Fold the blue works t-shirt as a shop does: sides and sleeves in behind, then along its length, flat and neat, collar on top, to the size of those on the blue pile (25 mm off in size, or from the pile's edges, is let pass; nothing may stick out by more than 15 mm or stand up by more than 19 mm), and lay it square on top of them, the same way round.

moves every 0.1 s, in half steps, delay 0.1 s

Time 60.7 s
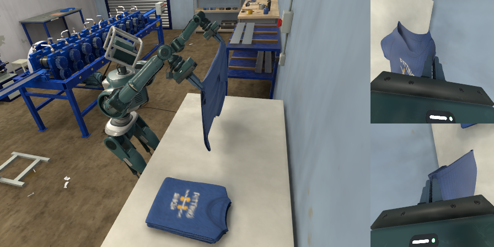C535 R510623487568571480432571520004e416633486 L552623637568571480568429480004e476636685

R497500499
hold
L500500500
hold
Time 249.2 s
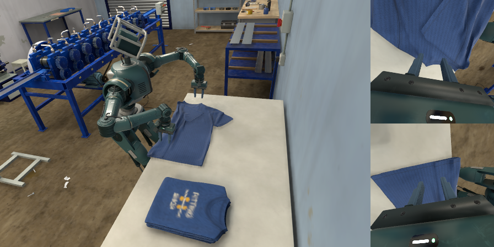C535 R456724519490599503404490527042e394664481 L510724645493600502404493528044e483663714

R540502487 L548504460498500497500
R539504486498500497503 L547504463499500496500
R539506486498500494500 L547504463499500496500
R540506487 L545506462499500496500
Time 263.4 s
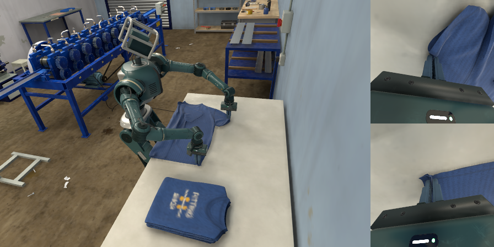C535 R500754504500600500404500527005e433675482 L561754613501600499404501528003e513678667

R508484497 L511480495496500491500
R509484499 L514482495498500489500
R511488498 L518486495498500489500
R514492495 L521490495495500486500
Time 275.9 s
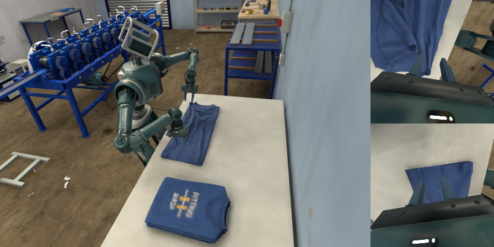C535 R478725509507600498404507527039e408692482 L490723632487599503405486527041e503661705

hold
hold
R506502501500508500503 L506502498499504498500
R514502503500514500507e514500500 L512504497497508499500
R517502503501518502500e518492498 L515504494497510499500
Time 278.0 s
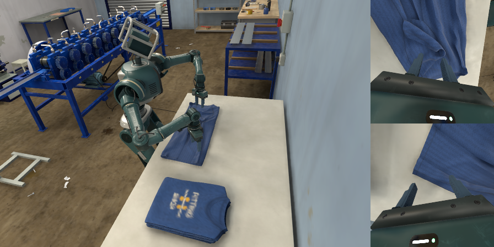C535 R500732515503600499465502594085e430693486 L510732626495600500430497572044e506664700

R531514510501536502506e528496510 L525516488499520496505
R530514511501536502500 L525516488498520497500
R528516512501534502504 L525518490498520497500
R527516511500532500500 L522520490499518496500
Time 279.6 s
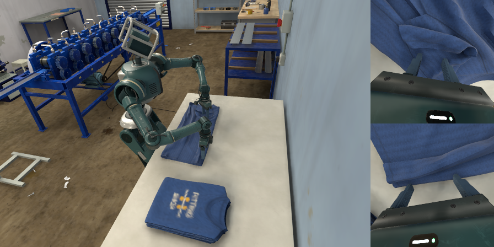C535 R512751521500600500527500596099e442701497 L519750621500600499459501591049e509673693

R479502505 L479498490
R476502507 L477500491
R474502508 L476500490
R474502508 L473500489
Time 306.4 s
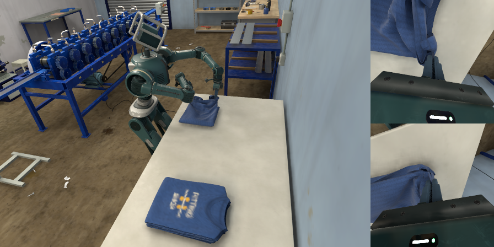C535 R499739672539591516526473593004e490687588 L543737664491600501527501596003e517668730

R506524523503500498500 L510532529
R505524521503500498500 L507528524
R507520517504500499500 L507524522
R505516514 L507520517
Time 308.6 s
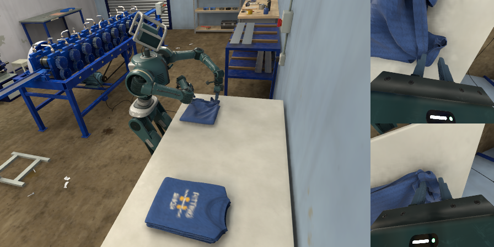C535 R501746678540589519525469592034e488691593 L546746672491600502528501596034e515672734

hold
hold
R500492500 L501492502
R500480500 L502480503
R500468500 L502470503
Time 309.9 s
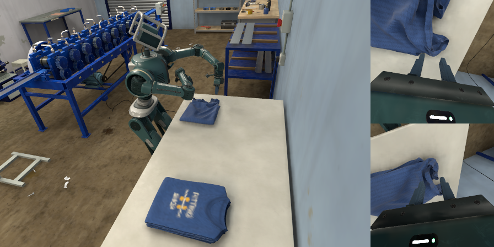C535 R499729675539590517526471592038e490684591 L545730670492600501528501596038e515665735

R488474457492500506500 L486470440
R487480456490500507504 L483480439
R485490457490500507500 L485490442
R485496457491500504500 L485496442500500500504
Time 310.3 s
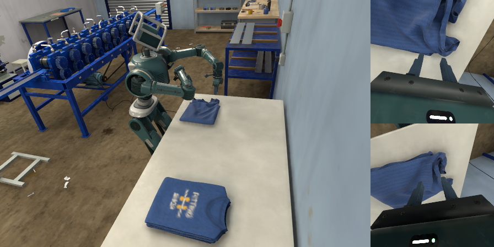C535 R496724665535593512526478594044e491680586 L542724657492600502528501596042e519663727

R486500454492500503500 L485498442
R486502454493498505503 L483500444
R485502452492500506500 L483502444
R485502452491500504500 L485502442
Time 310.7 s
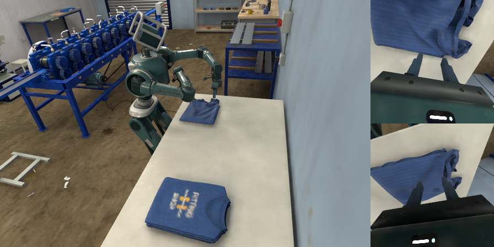C535 R493724655532594507526484595047e491680579 L539724645492600502528500596046e522664717

R485502452492500503500e498486465 L485502442
R483504451492500503500e498478465 L485504445499500498503e509496453
R485506450493500505500 L485506445
R486508451493500505503 L485506445499500498504
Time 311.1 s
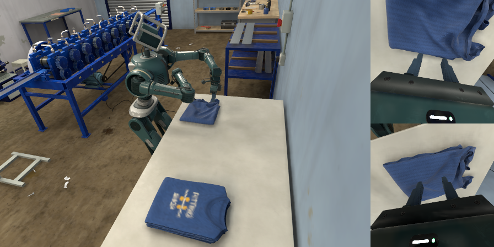C535 R489725645530595501526490596047e491677572 L535725632492600502528500596049e524664706

R483510451493500505500 L485508445
R485510452494500502500 L487510449
R487510456494500502500 L487510453
R486512459494500502500 L487510456
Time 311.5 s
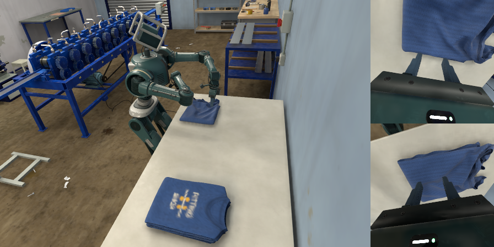C535 R486727634528596497526495596050e488677563 L532726621493600502528500596050e524665694

R487512460 L488512457
R490512463497500502503 L490512461
R490512468495500503500 L491510465
R491508477 L492508474499500498500
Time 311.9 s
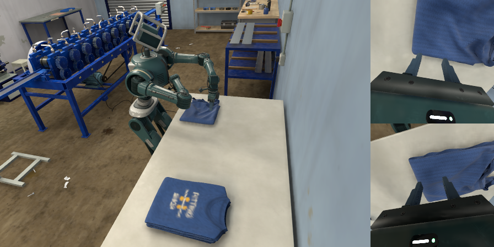C535 R484729625527596494526499596053e485678556 L530729612493600502528500596050e523667685

hold
R499500498
hold
hold
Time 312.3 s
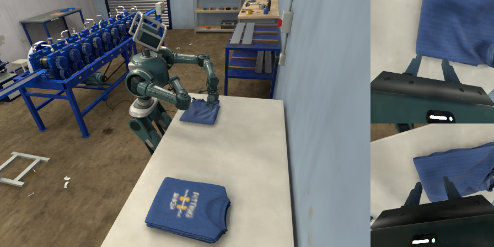C535 R483730623526596493526500596053e484678553 L529730609493600501528501596050e523667682

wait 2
R501508502 L500508500500500500503
R501518502 L501518502
R502524503 L501524502
R502528503 L501526502
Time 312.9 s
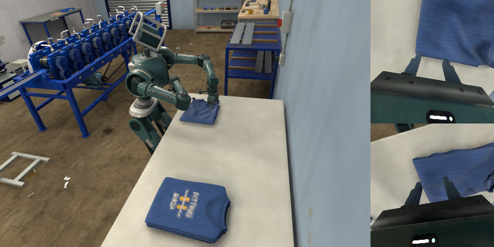C535 R483732623526596493526500596053e484679553 L529731609493600501528501596053e523668682

R502532503 L501530502
R501532504500500500503 L501534502
R501534504 L501534502
R501534504 L502534503500500500503
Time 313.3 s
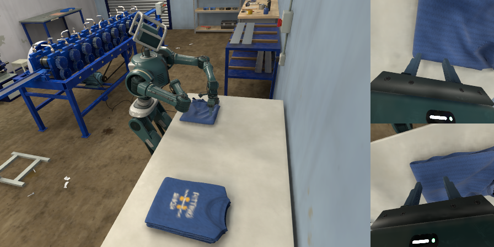C535 R483739624526596493526500596056e483683554 L529738610493600501528501596053e522671682

R501534504 L502534503
R501534504 L501532502
R502530503e499508506 L501532502
R502528503 L501530502
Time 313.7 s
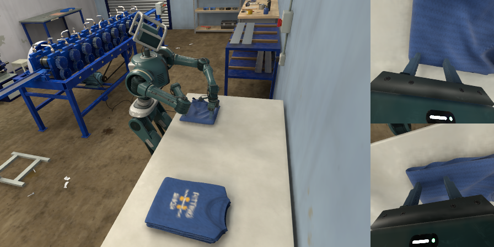C535 R484746625526596493526500596056e482687555 L530745610493600501528501596056e522675682

R502524503 L501524502
R499520503 L499520503
hold
R500504500 L501504502
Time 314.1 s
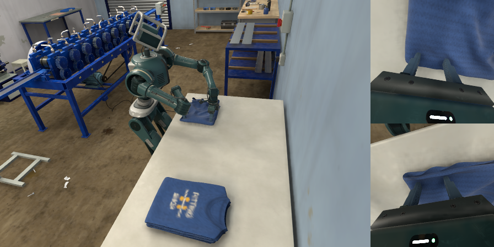C535 R484752626526596493526500596056e482689556 L530751611493600501528501596056e521678681

hold
hold
R500502500500500500493 L500502500500500500493
R500502500500500500490 L500502500500500500490
hold
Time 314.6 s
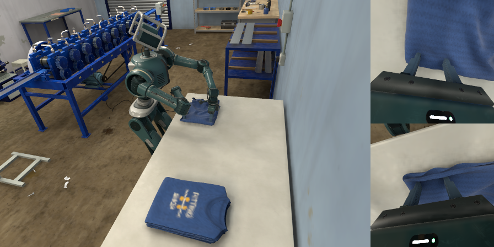C535 R484752626526596493526500596054e482689556 L530751611493600501528501596051e521678681

L500500500500500500497
hold
hold
L502502499
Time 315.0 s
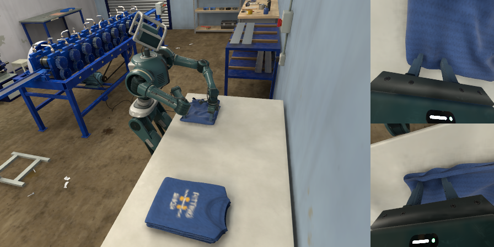C535 R484752626526596493526500596046e482689556 L530751611493600501528501596043e521678681

hold
hold
L500502500500500500503
hold
L500500500500500500497
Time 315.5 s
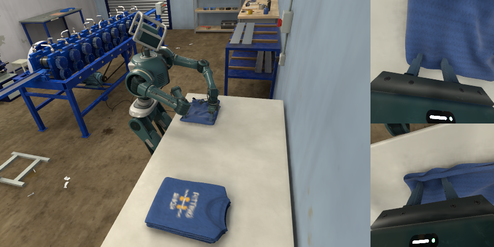C535 R484752626526596493526500596046e482689556 L530751611493600501528501596046e521678681

hold
L500502500500500500490
L500502500
L500502500500500500509
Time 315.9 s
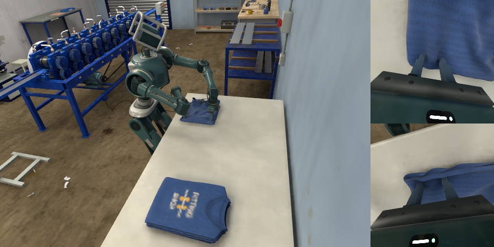C535 R484752626526596493526500596046e482689556 L530751611493600501528500596036e521678681

hold
hold
hold
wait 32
R501500502500500500490 L500500500500500500492
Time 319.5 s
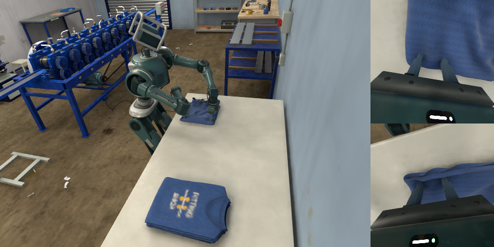C535 R484752626526596493526500596046e482689556 L530751611493600501528501596045e521678681

R501500502500500500490
R500500500500500500497
R500502500500500500504
R500502500500500500493 L502502499498500501495
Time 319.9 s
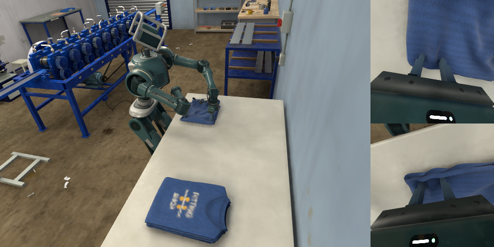C535 R484752626526596493526500596040e482689556 L530751611493600501528500596037e521678681

R500500500500500500490
R500500500500500500494 L500502500500500500500
R500500500500500500504
hold
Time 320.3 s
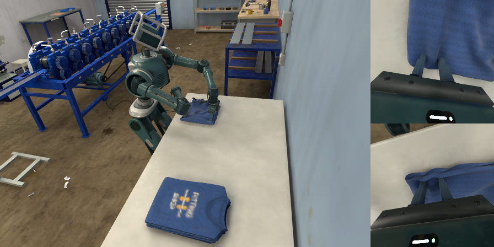C535 R484752626526596493526500596034e482689556 L530751611493600501528501596032e521678682

R500500500500500500490 L500500500500500500494
R500500500500500500490
R500500500500500500497
R500502500500500500504
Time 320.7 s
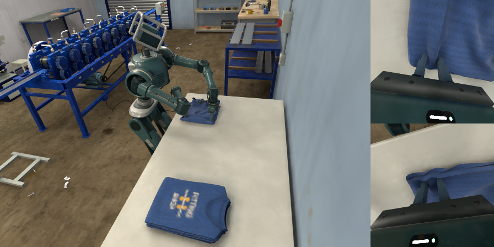C535 R484752626526596493526500596027e482689556 L530751611493600501528501596027e521678681

R500502500500500500493 L500502500500500500494
hold
hold
hold
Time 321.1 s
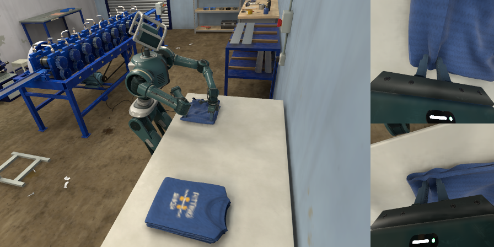C535 R484753626526596493526500596021e482689556 L530751611493600501528501596021e521678681

R500500500500500500495 L500502500500500500494
hold
hold
hold
R502500499500500500494 L500500500500500500494
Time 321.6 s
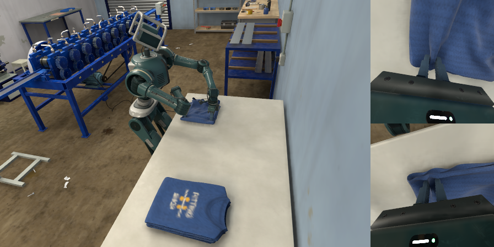C535 R484752626526596493526500596016e482689556 L530751611493600501528501596016e521678681

hold
hold
R500502500500500500496 L502502499500500500496
L502502499500500500496
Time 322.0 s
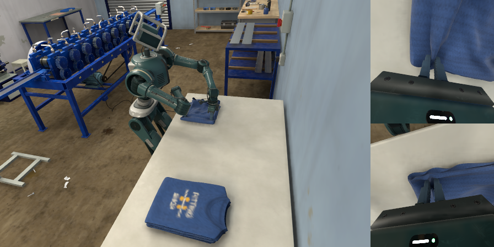C535 R484752626527596493526500596008e482689556 L530751611493600501528501596007e521678681

L500500500
R500500500
hold
L500502500
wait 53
R500498500 L500498500
R500488500e499486498 L500486500e500484500
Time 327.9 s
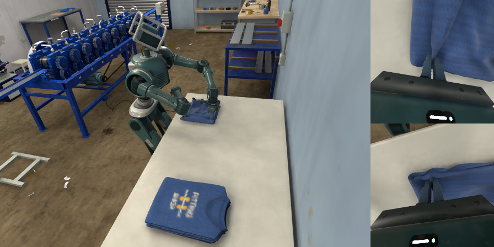C535 R484752626527596493526500596007e482689556 L530751611493600501528501596006e521678681

R500472500e499468498 L502472499e500468500
R500458500e500456500 L502458499e500456500
R500450500e502452499 L500450500e501452502
R500444500e502450499 L500444500e502448503
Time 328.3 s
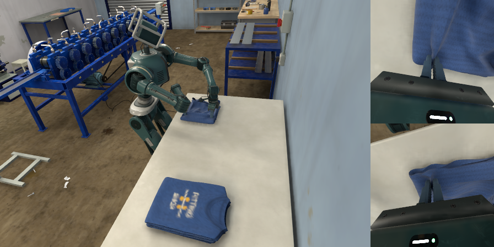C535 R484746626527596493526500596006e482683556 L530745611493600501528501596006e521672681

R500448500e502452499 L500450500e501452502
R500456500e501456497 L500456500e500456500
R500458500e499458498 L500458500e500458500
R500458500e499456498 L499458498e500458500
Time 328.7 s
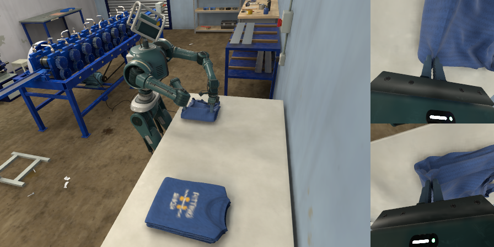C535 R484735626527596493526500596006e482673556 L530734611493600501528501596006e521661682

R500456500e500456500 L497456499e500456500
R500462500e500458500 L500462500e500458500
R500474500e497466499 L501474502e499466498
R500488500e499482498 L500488500
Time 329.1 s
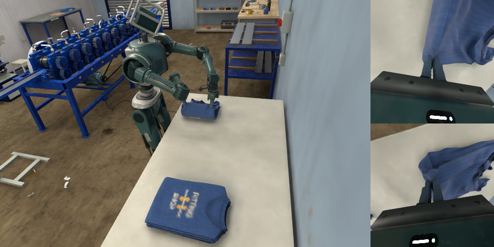C535 R484726626527596493526500596006e482663556 L530725611493600501528501596006e521652682

R500498500
L500500500
hold
hold
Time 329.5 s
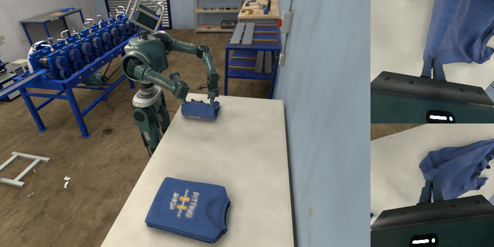C535 R484725626526596493526500596006e482661556 L530724611493600501528501596006e521650681

hold
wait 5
R500488500 L500488500
R501476502 L501476502
R503468501 L503468501
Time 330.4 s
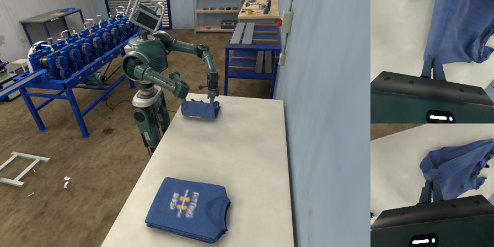C535 R484723626527596493526500596006e482661556 L530722611493600501528501596006e521649682

R503468501 L503468501
R503466501 L503466501
R504464502 L503464501
R504464502 L504462502
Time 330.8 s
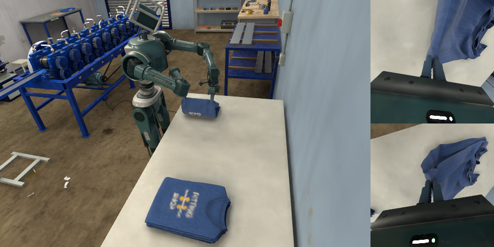C535 R485715626526596493526500596006e483657556 L531714611493600501528501596006e522646683

R503462501 L504462502
R504460502 L504460502
R506458501 L504458502
R506458501 L504458502
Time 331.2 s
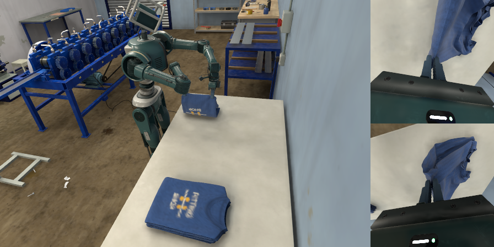C535 R485707627526596493526500596006e484653556 L532706611493600501528501596006e523641684

R506456501e509468499 L506456501
R504454502e511452502 L506454501
R504454502e511442505 L507454503
R507454503e507450500 L505452504
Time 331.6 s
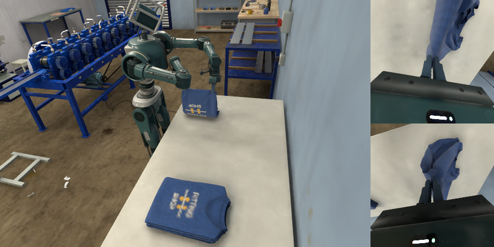C535 R487697627527596493526500596006e486646557 L533696612493600501528501596006e523637685

R507452503e503448501 L505452504
R506450501498498501500e503438501 L508450504498498501500
R507448500498496501500e499444498 L510448508497494502500
R507446500497494502500e498456497 L511448509497494502500
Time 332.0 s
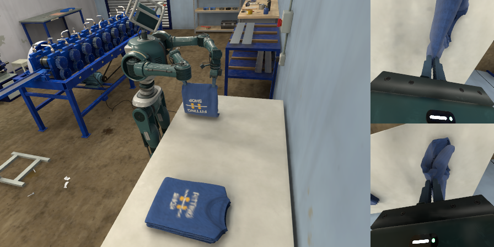C535 R488686627526596492525501597006e487633557 L534685613493600500527502596006e524631686

R508446497494492502500e496450498 L511446509496492501500
R508448497494490502500e493440500 L512448511496490501500
R507452495494490502500e491450501 L511450512494490502500
R507456493493490500500 L511456512494490502500
